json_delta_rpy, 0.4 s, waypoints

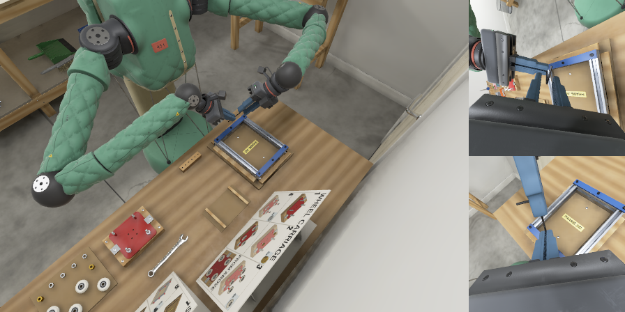R 585 -71 140, 41 58 -71, 81 -58 0, 2. L 613 -34 172, -41 -58 -71, 41 58 -71, 22. Base. Camera 1018 -549 974, -32 37 -87, 74 67 2

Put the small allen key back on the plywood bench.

{"right": {"position": {"x": 0.0, "y": -0.1, "z": 0.0}, "grip": 0.00}, "left": {"position": {"x": 6.6, "y": 8.6, "z": 11.5}}}
